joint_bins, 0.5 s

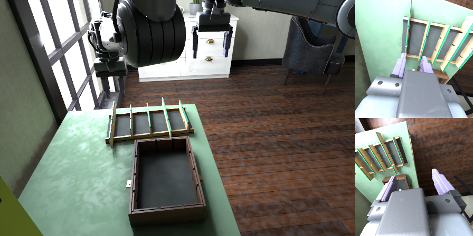R joints 10 -9 -42 89 1 -103 42, 386 69 293, 0 0 -100, 0 -100 0, 94. L joints -1 0 23 86 -2 -85 -19, 387 398 162, -1 0 -100, 5 -100 0, 40. Torso joints 693. Camera -300 254 518, 82 -9 -57, -11 -99 0

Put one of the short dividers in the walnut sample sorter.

128 128 128 128 128 128 128 255 135 128 108 96 138 153 141 97 128
